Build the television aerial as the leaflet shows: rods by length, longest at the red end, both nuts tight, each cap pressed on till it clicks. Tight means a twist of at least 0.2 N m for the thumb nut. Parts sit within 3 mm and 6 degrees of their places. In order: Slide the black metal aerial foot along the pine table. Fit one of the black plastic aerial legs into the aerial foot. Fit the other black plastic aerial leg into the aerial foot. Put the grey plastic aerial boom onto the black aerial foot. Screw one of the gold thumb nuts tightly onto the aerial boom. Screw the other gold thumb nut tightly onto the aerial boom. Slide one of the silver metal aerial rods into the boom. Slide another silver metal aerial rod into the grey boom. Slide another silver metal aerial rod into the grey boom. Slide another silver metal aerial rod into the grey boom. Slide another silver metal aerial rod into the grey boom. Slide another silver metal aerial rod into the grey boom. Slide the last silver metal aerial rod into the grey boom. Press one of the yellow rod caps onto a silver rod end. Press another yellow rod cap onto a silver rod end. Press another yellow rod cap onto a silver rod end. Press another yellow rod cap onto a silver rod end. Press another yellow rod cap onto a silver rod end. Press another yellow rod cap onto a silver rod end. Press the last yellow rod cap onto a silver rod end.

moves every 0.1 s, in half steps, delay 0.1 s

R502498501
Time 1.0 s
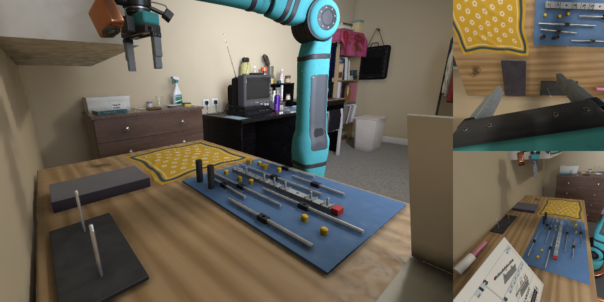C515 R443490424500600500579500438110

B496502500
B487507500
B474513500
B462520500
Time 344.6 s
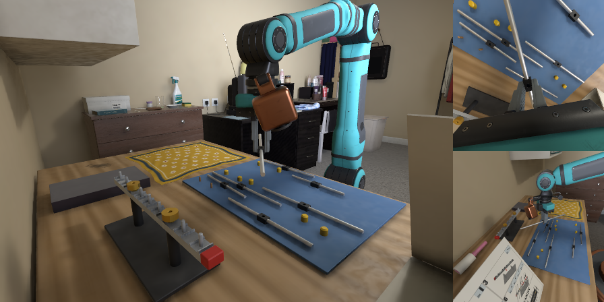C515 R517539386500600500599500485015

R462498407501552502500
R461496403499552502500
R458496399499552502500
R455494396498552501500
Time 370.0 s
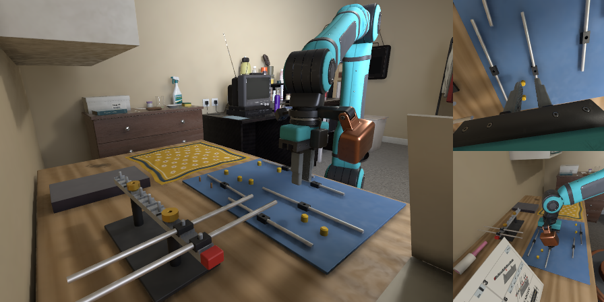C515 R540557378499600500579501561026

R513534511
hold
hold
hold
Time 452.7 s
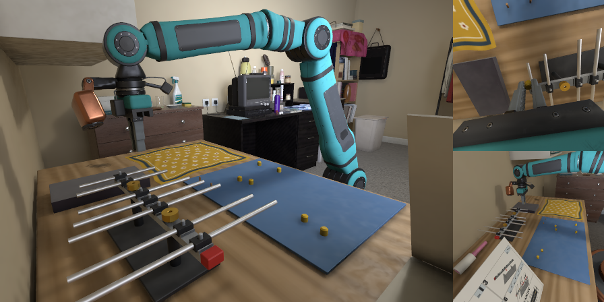C515 R441538392501600501566500425014

R454536452
R477536475
hold
R499512498
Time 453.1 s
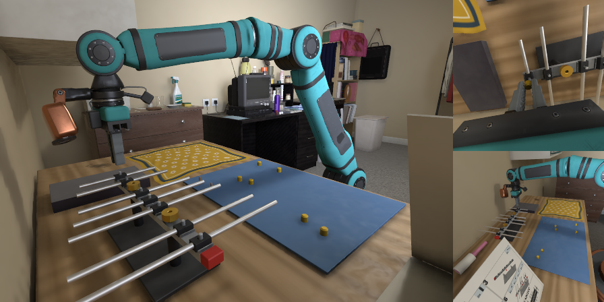C515 R434544384501600500566500425014

hold
hold
hold
hold
R504504499
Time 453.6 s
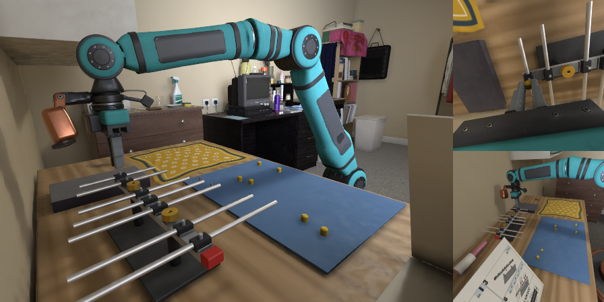C515 R433545384500600500566500425014

R503508497
R503510497
hold
hold
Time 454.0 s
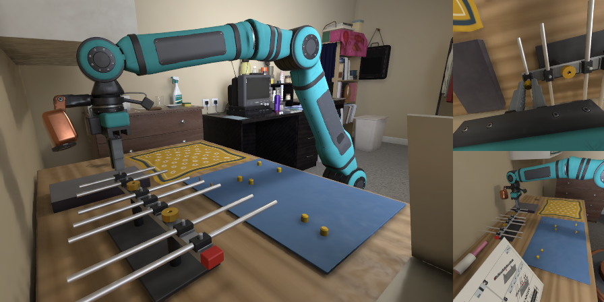C515 R433546384500600500566500425014

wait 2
R504498499
hold
R504500499
R504500499
R504502499
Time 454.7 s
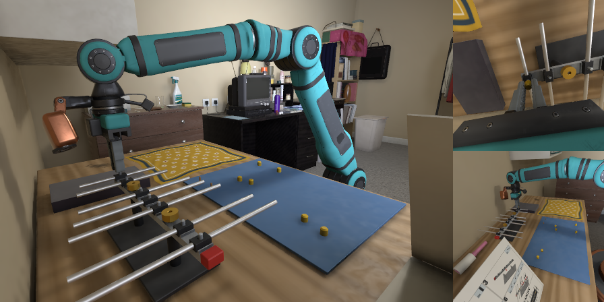C515 R434547383500600500566500425014

R504502499
R504504499
hold
R502502499
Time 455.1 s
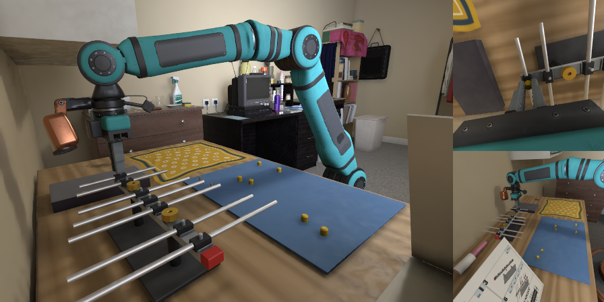C515 R434548383501600500566500425014

R502502499
R502502499
R502504499
R502506499
hold
R502496499
R502496499
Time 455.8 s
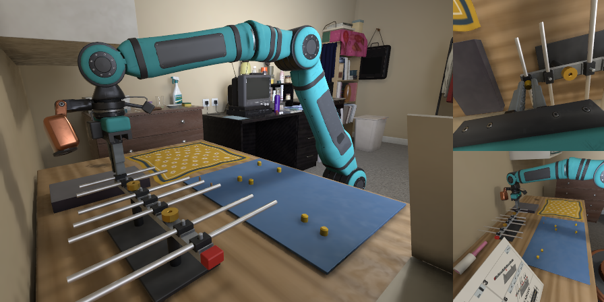C515 R434549383500600500566500425014

hold
hold
hold
hold
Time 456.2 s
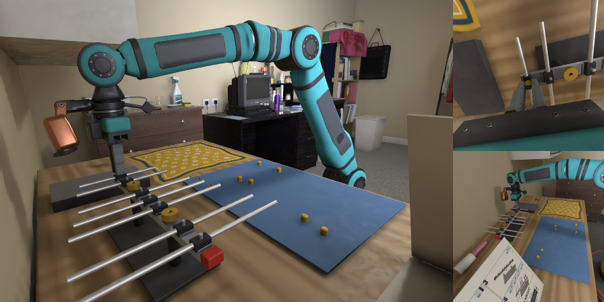C515 R434549383501600501566500425014

R502496499
R502502499
R502508499
R502514499
R502516499
R502516499
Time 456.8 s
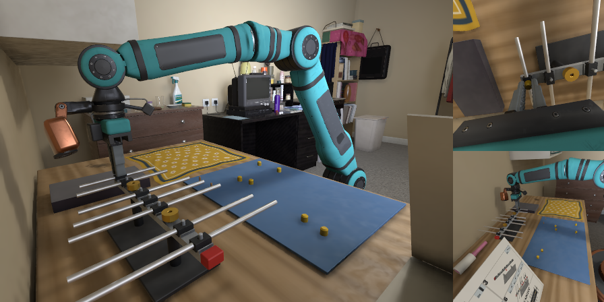C515 R434550383500600500566500425014

R502518499
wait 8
R501518498
hold
hold
R501514498
R501510498
R501504498
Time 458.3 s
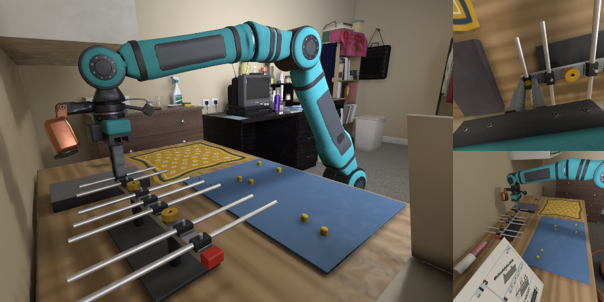C515 R434550383500600501566500425014

R502498499
R502492499
R502486499
R501480498
R502476499
R504480499
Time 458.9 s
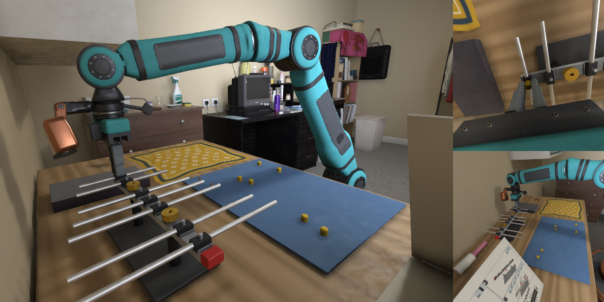C515 R434549383501600501566500425014

R504492499
hold
hold
R502496501
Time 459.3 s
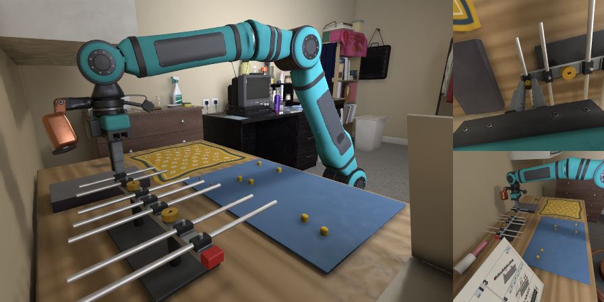C515 R434548383500600500566500425014

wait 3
R503496503
hold
hold
R502498501
R501502502
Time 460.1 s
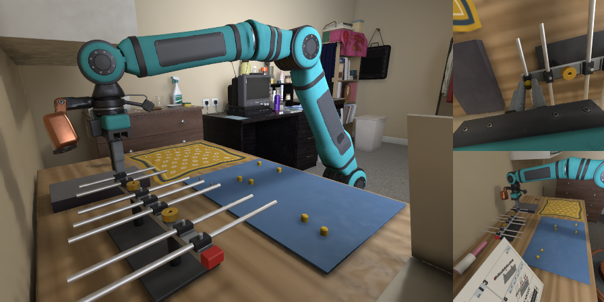C515 R434547383500600500566500425014

R502504501
R502506499
R502506499
R502506499
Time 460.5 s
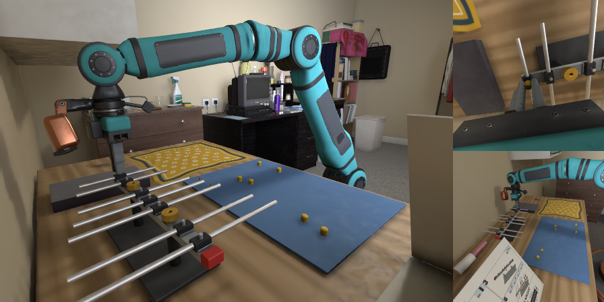C515 R434548384501600500566500425014

R502508501
R502506501
R502504501
hold
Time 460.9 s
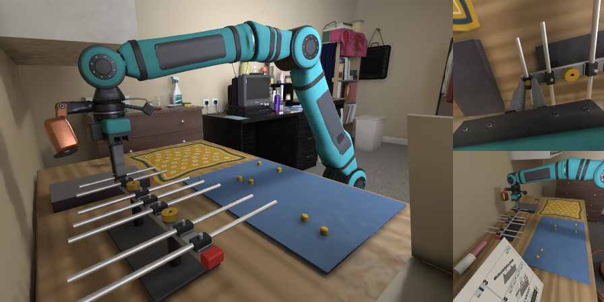C515 R434549383500600500566500425014

hold
R502498499
hold
R502498501
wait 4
R502504501
R502508501
R502512501
R502514501
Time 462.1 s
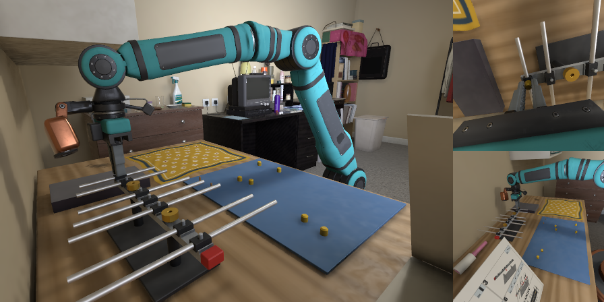C515 R434550383500600500566500425014

R502516501
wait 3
R502516501
hold
hold
R502518501
hold
R502516501
hold
hold
R502514501
R503510503
R503508503
R501506504
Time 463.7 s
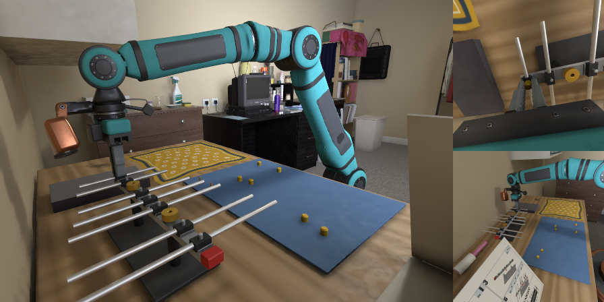C515 R434550383500600500566500425014

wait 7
R503502503
R503500503
R503496503
R501494504
R501492504
hold
hold
hold
hold
hold
hold
R502494501501500502514
R502494501501500502512
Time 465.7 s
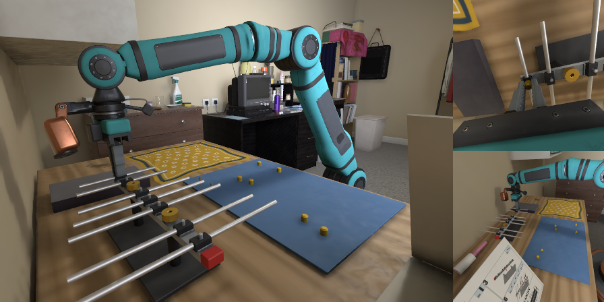C515 R434550383501600500566499425014

hold
hold
hold
hold
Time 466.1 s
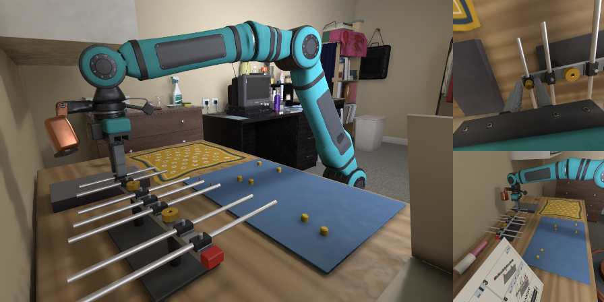C515 R434549384500600500566500425026

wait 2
R502486501
R502474501
R507450504
R520434511
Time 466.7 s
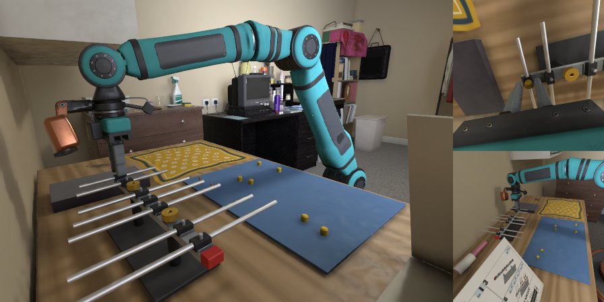C515 R434548384500600500566500425026

R547442527
R577462546
R601486560
R615498566
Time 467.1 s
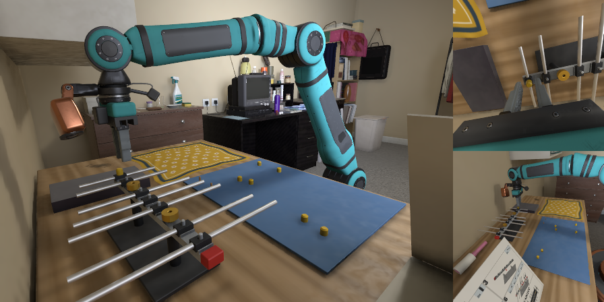C515 R438541386500600500566500425026

R620506567
R622510566
R622512568
R623512570
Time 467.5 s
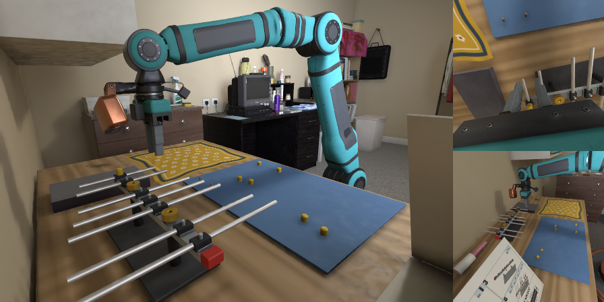C515 R455541396500600500566500425026

R623512570
R623510570
R623510572
R623510572
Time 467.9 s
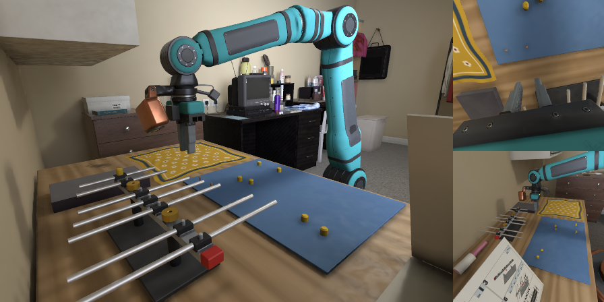C515 R473543406500600500566500425026

R621518573
R616528568
R606548562
R593568553
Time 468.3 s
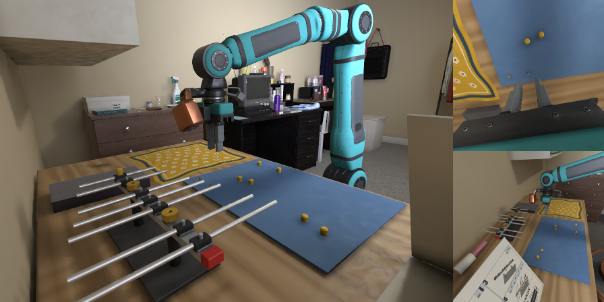C515 R491546417500600500566500425026

R574584542
R556588532
R539576523
R525556514
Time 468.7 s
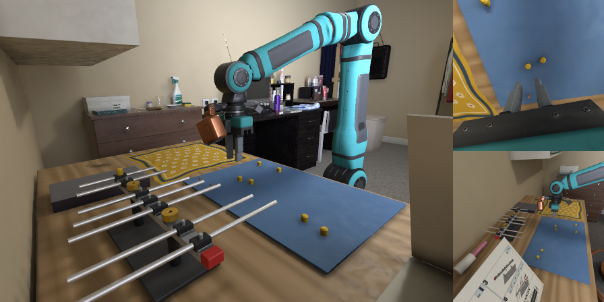C515 R503557424500600500566500425026

R515532508
hold
hold
hold
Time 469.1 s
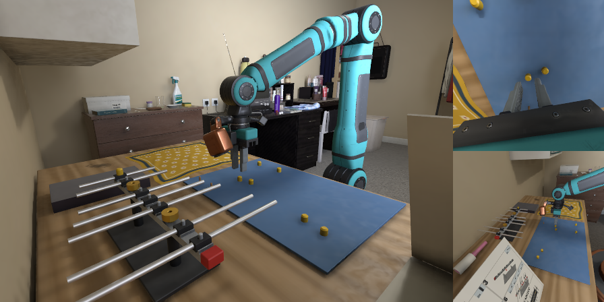C515 R506565426500600500566500425026

hold
R502504501
R502514501
R502530501
R502542499
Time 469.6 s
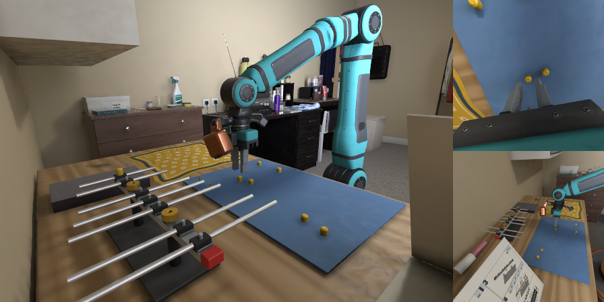C515 R506566426500600500566500425026

R502544501
R502536501
R504522501
hold
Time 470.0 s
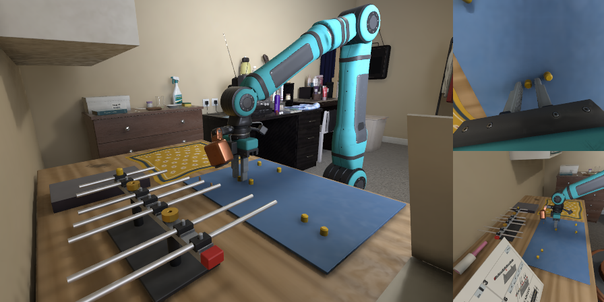C515 R506572426500600500566500425026

hold
hold
hold
R501498502500500500474
hold
